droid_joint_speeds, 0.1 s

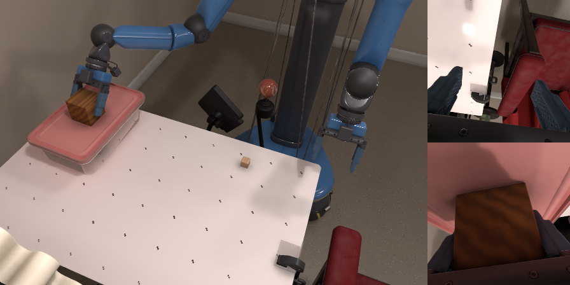R joints 40 33 73 25 -73 -38, 643 -568 137, 65 -2 -76, 3 100 0, 79. L joints -5 11 114 -2 -102 5, 557 179 141, 40 0 -92, 0 100 0, 94. Torso joints 636. Camera 1279 86 881, -64 -23 -73, -37 93 3

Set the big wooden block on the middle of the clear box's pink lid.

[0.00, 0.00, 0.00, 0.00, 0.00, 0.00, 0.00, 0.00, 0.00, 0.00, 0.00, 0.00, 0.00, 0.00, 0.000]
